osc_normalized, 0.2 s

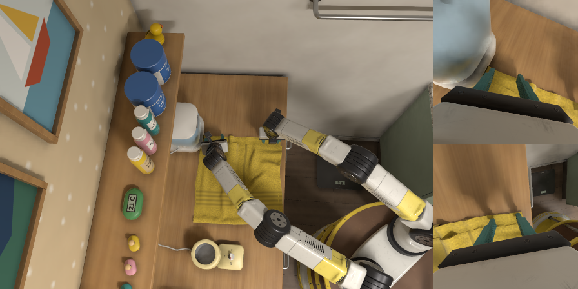R 749 -4 907, 7 -6 -100, -67 -74 0, 53. L 929 180 916, 53 -36 -77, -56 -83 0, 58. Camera 387 450 2526, 30 -15 -94, -64 -76 -8

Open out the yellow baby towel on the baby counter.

[0.000, 0.000, 0.000, 0.000, 0.000, 0.000, 0.03, 0.000, 0.000, 0.000, 0.000, 0.000, 0.000, 0.15]
